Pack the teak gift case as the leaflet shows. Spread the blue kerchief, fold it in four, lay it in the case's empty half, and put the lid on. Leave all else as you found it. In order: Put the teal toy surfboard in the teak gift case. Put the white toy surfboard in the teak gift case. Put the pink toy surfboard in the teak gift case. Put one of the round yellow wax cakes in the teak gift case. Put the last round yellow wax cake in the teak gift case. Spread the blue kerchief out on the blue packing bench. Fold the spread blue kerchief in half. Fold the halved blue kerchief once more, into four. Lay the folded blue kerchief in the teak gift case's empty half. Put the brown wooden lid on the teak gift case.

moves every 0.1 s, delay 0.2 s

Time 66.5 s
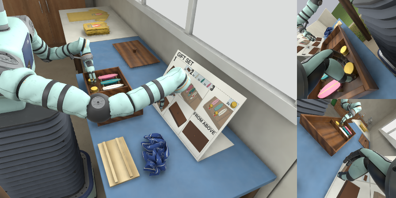C538 R515640422500600500456500590030t513518605i518560605m503561605e464601368 L421661499500600500446500584034t513486605i518439605m504440606e345641539

Li500494500m500492500
Lt500503500
Lt500501500i499497500
hold
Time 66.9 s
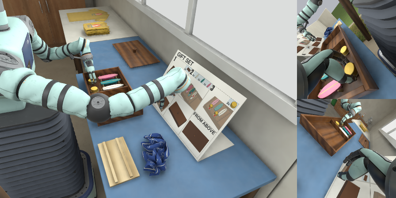C538 R515640422500600500456500590030t513518605i518560605m503561605e464601368 L421661499500600500446500584045t513490605i518433605m504433606e345641539

hold
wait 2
L499487500
L499475500
L500467499e516484517
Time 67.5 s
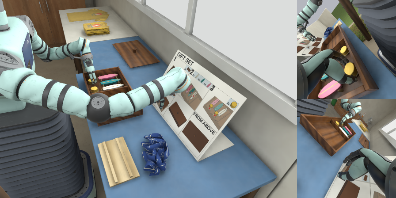C538 R515640422500600500456500590030t513518605i518560605m503561605e464601368 L421659499500600500446500584046t513491605i517431605m504432606e346640540

L503463498500499500500e521482518
L510467495500496500500e526484514
L518475491499493500500
L525485488499488500500
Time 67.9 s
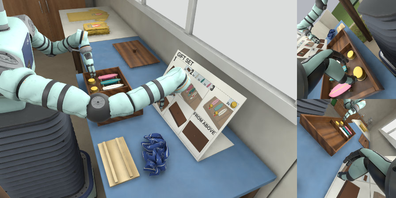C538 R515640422500600500456500590030t513518605i518560605m503561605e464601368 L423645498500600500444500583046t513491605i517431605m504432606e354633548

L530493485500484500500
L533496483500482500500e535505486
L534497483500482499500t500497500i500503500m500503500e534507482
L534498483500482499500t500495500m500502500e533505481
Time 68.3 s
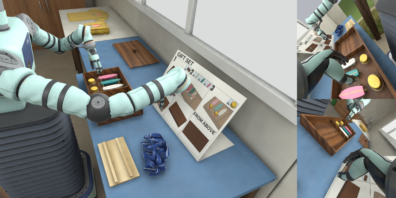C538 R515640422500600500456500590030t513518605i518560605m503561605e464601368 L436641492499600500427499568046t513491605i517431605m504432606e369632546

L535498483500481499500t500497500i500502500e533503480
L535498483500481499500t500497500i500502500m500502500e533502478
L534498483500482499500t499500500i501500500m500501500e531501476
L534498483500482499500t500501500e530500474
